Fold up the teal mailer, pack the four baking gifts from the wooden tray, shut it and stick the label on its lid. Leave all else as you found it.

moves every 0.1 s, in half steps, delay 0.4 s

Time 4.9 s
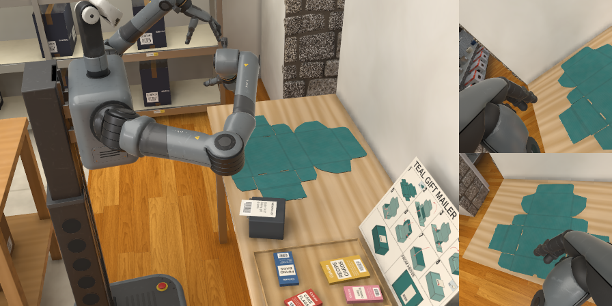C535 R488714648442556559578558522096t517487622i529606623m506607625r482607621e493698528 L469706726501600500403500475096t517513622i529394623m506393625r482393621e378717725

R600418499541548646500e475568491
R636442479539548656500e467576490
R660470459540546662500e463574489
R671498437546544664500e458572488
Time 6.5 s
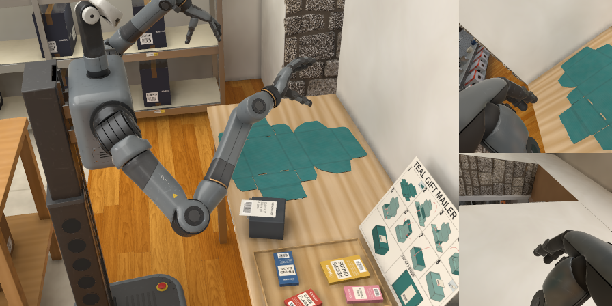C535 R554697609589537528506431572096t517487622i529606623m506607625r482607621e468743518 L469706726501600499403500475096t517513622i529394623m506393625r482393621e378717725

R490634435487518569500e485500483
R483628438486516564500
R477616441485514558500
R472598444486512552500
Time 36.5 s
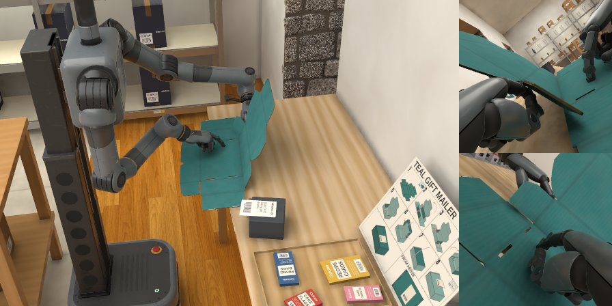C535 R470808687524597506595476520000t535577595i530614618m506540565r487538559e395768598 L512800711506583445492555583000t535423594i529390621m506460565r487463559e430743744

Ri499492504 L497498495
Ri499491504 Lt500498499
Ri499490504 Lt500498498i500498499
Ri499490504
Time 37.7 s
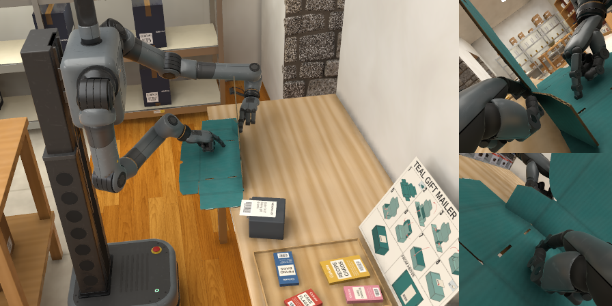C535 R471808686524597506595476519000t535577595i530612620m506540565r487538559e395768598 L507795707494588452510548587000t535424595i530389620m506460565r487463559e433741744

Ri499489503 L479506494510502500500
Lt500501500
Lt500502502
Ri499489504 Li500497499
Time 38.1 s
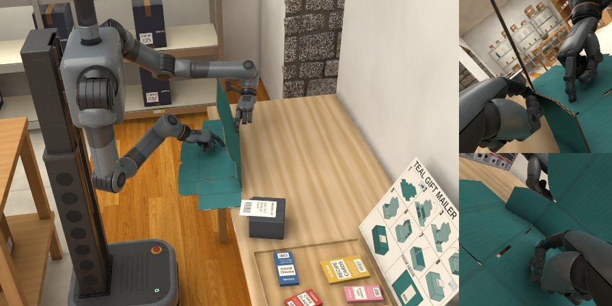C535 R471808686525597506595475519000t535577595i530611620m506540565r487538559e395768598 L504794707495591460511541591000t535422594i530390620m506460565r487463559e427744748

hold
L494508499500506498500t500501501
Ri499490503 L496508497498506500500i500496499
L501508494496508499500
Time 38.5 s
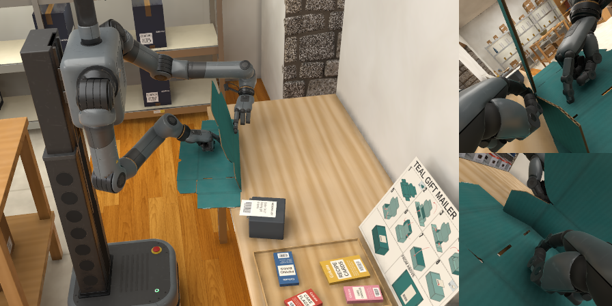C535 R471808687525597507595474519000t535577595i530610620m506540565r487538559e395768598 L502794707495593462510538592000t535422594i529392621m506460565r487463559e424745749

L503506493494510501500i500497499
L503506493494508501500i501495498
L501506494
hold
L496504497i501493498
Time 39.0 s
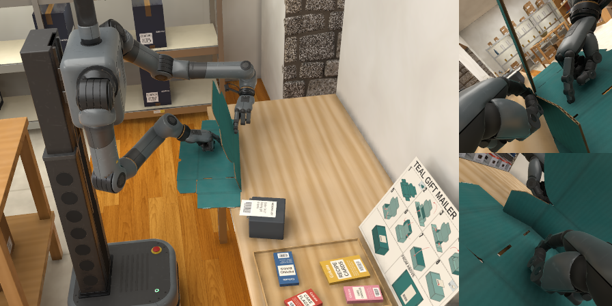C535 R471808687525597506595474519000t535577595i529609621m506540565r487538559e395768598 L503794706495592461511540591000t535423594i529392621m506460565r487463559e425745748

Li501493498
Li501493497
Ri499491504 Li501493497
hold
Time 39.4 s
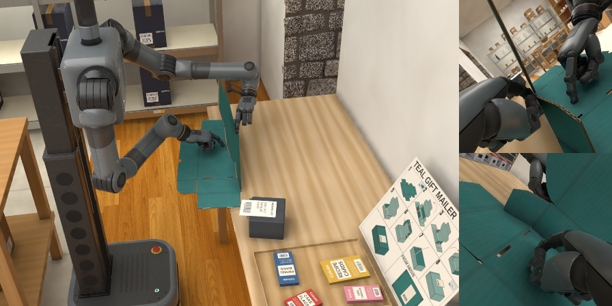C535 R471808687525597506595475520000t535577595i529609621m506540565r487538559e395768598 L504794706494591458512542590000t535423594i529393621m506460565r487463559e428744747

Ri499492503
L496506499500504500500
hold
Ri499493502
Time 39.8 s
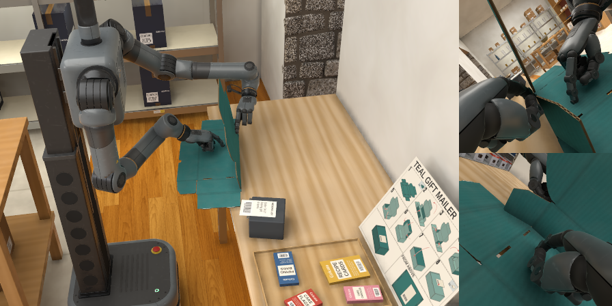C535 R471808687525597506595475519000t535577595i529609621m506540565r487538559e395768598 L504794706494591458512542590000t535423594i529391621m506460565r487463559e428744747

hold
hold
Li500497498
hold
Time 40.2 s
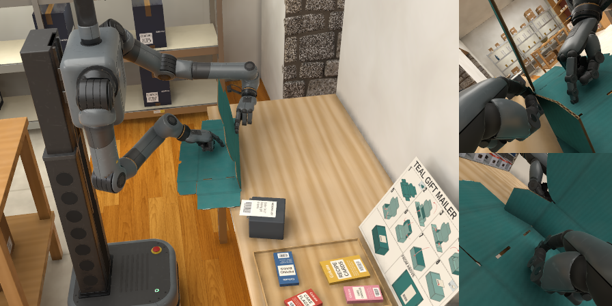C535 R470808687525597506595475519000t535577595i529609621m506540565r487538559e395768598 L504794706494590458513543590000t535423594i530389620m506460565r487463559e428744747

Li500497499
Li500497499
hold
Li500498499
Ri499493503
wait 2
Ri499494502
L496506499i500498500
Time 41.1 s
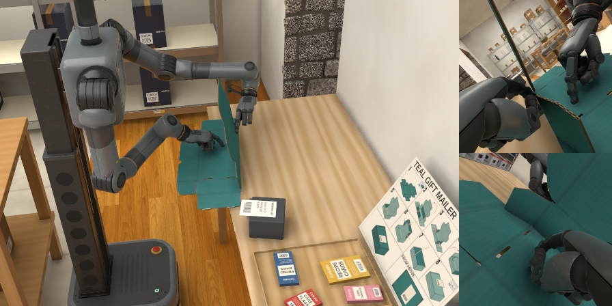C535 R470808686525597506595475520000t535577595i529610621m506540565r487538559e395768598 L504794705494590458512543590000t535423594i530389620m506460565r487463559e428744747

hold
hold
Li500497499
Li500498499
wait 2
Li501496498
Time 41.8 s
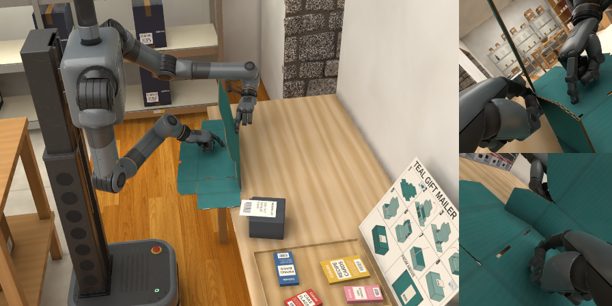C535 R470808686524597506595475520000t535577595i530610621m506540565r487538559e395768598 L504794705494590458512543590000t535423594i530390621m506460565r487463559e428744747

L498508500
L506510501496504499500i500497498
Ri500494502 L516514501490502500500
L531520508484492501500
R502516498 L538526513482482501500
R500512498 L535532519486474499500i500501501
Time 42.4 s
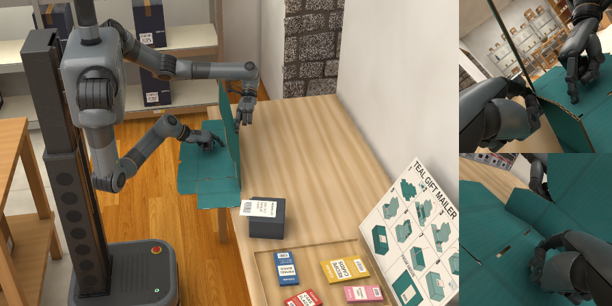C535 R470808686524597506595475520000t535577595i530610621m506540565r487538559e395768598 L504794705494590458512543590000t535423594i530390621m506460565r487463559e428743746

R500510498 L529534520490472500500i500501501
R500508498 L525530519494476499500
R500506498 L519526516496482497500i500502501e540464471
R500506498 L508518502e539464469
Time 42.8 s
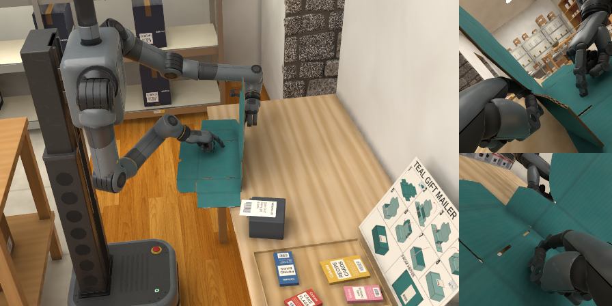C535 R470808686524597506595476520000t535577595i530610621m506540565r487538559e395769598 L510797706496585448507552585000t535423594i530387619m506460565r487463559e436739741

L498510489e522482482
Ri500495501 Li500501500e507496495
Ri500496501
L502500500500500502500
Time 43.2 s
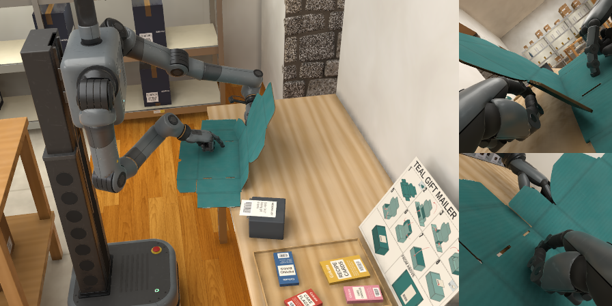C535 R470808686522597505595477520000t535577595i529609621m506540565r487538559e395769598 L516803711506582443492557582000t535423594i530389620m506460565r487463559e443733736

Li500499500e498500500
L500502500500500500500
Li500499500
hold
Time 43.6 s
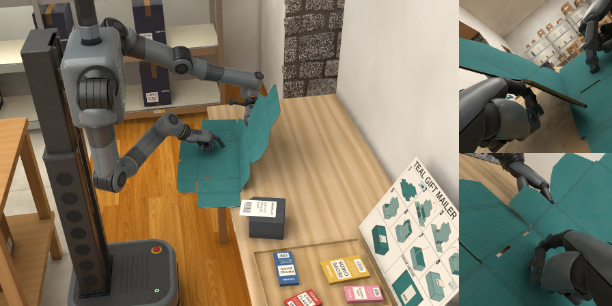C535 R470808686522597505595478520000t535577595i529609621m506540565r487538559e395768599 L515804710506582443492557582000t535423594i529391621m506460565r487463559e445731734

L500500500
Li500499499e498502502
hold
hold
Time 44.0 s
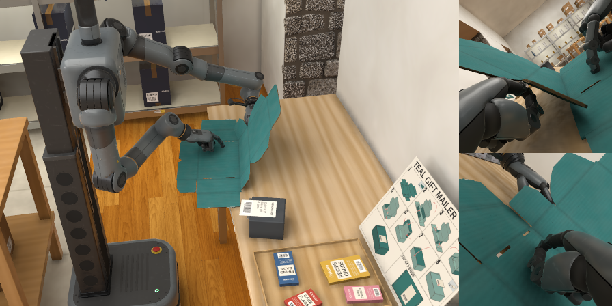C535 R470808686522597505595478520000t535577595i529609621m506540565r487538559e395769599 L515805709506582443491557582000t535423594i529390621m506460565r487463559e445731734

hold
R501498496i500496502e512500492 L504502513502496500500e462546515
R503490493e521500486 L499500524504490501500e432576528
R504484489e522498482 L492496533504486501500e427570529
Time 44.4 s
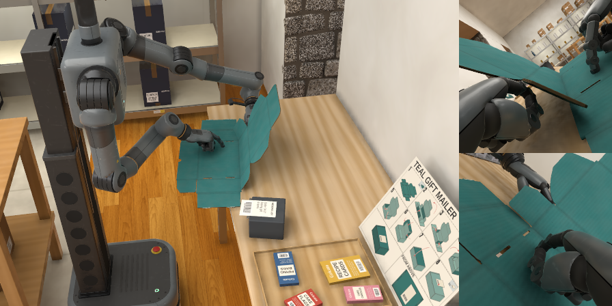C535 R470808686522598505595478520000t535577595i529609621m506540565r487538559e395768599 L515805709506582443491557582000t535423594i530390620m506460565r487463559e445731734

R513482466500502500500i500499501e512496472 L489488549508480502500e422558534
R524482439500506498500i500503499e488496465 L483486568512474502500
R532490419500508498500i500504498e478494455 L478480583516474503500i500501501
R533500411501508496500e482490446 L480478586517478505500
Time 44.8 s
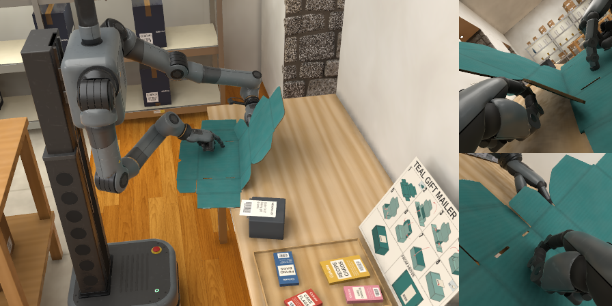C535 R471807686521598505596479520000t535577595i529607622m506540565r487538559e398769597 L516805712507583445488556582000t535423594i530389620m506460565r487463559e438739737

R535508415501508496500e490488445 L484482570515484505500
R536512428500506498500 L491488547509490504500
R536514452 L495494524506494501500
R531512477498498498500 L498498508502498500500
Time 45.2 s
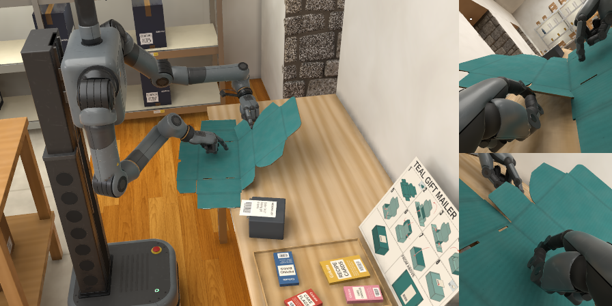C535 R475804674522598504596478517000t535577595i529608622m506540565r487538559e397767590 L513801726515587454473549583000t535423594i530389620m506460565r487463559e421750745

R527506495498496498500
R528502503500494500500
R529498506500494500500 L500500500
R527500505500494500500
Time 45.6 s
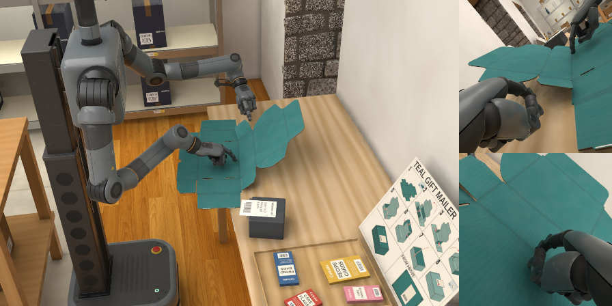C535 R483806659523597504596476513000t535577595i529610621m506540565r487538559e396765580 L510799738516591463464541584000t535423594i529390621m506460565r487463559e415751750

R527500505500492500500
R526500505500492500500
R520500504
R512500502500498500500
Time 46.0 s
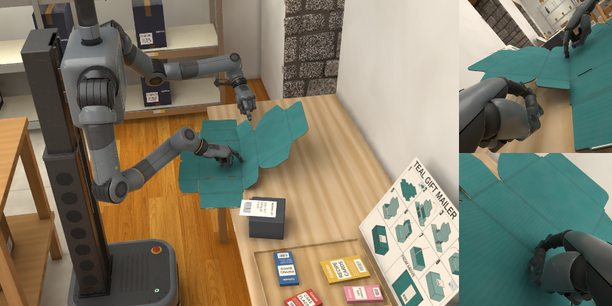C535 R489806659524597504596476517000t535577595i529610621m506540565r487538559e400765580 L510799738516591462464541584000t535423594i529390621m506460565r487463559e415751750

R506500501
hold
hold
hold
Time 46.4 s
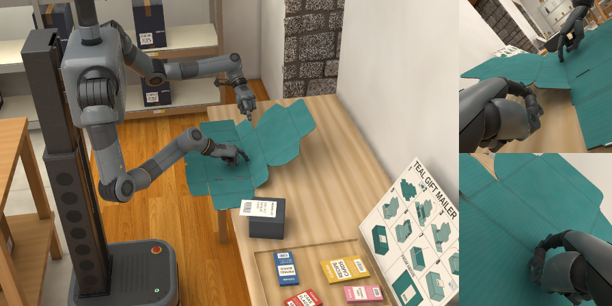C535 R495806660524597505595476521000t535577595i530610620m506540565r487538559e405765580 L510799738516591462464541584000t535423594i529390621m506460565r487463559e415751750

hold
R494500511 L497488506
R490500522 L491472513
R487500534 L479454516502496500500
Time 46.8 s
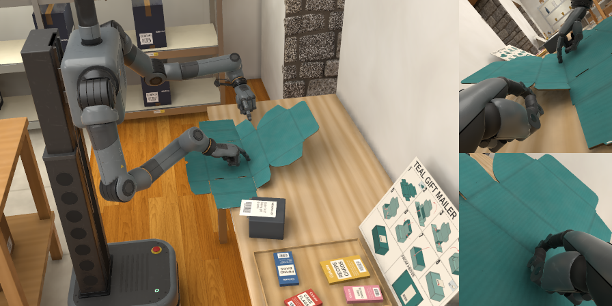C535 R495806660524597505595476522000t535577595i530610620m506540565r487538559e406765581 L510799738516591462464541584000t535423594i529390621m506460565r487463559e415750750

R488500540e510504522 L465442512506494503500
R498500532e515502519 L442440497509490504500
R511500518 L425446477511486506500
R513498509 L420460462509488506500
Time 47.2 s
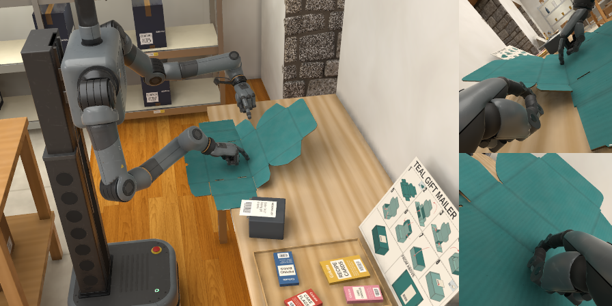C535 R494807662524597505595476521000t535577595i530610620m506540565r487538559e405765582 L509796739516591463464541584000t535423594i529390621m506460565r487463559e414750751

R505496507 L427472457506494503500
R483490513502498498500 L451486468502498502500
R457486522503496494500 L478496486
R432492534502494488500 L494500497500500502500
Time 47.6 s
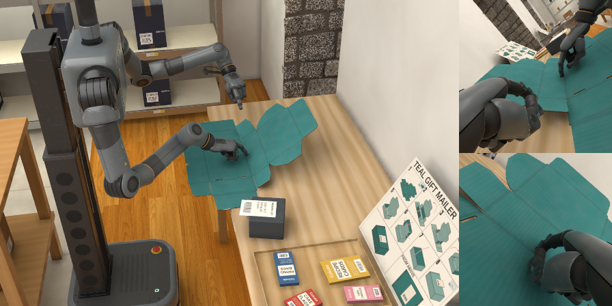C535 R494807669524597505595476521000t535577595i530610620m506540565r487538559e408766587 L497784739516594470457534583000t535423594i529390621m506460565r487463559e397755754

R419502539503492482500 L498500500
R419512539505490483500e459502492
R433520532505492487500e473500493
R462522519503496493500
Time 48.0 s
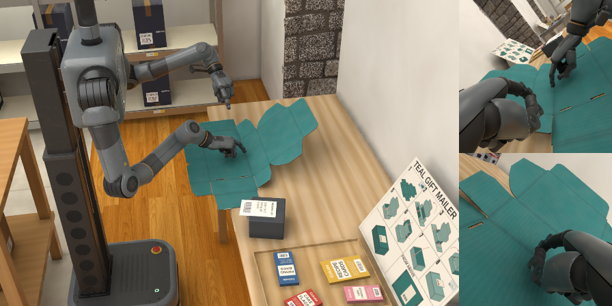C535 R490805672525597507594474523000t535577595i529610621m506540565r487538559e406766587 L487780733516595473453531583000t535423594i529390621m506460565r487463559e385757753

R486518508
R496512501500498500500
hold
hold
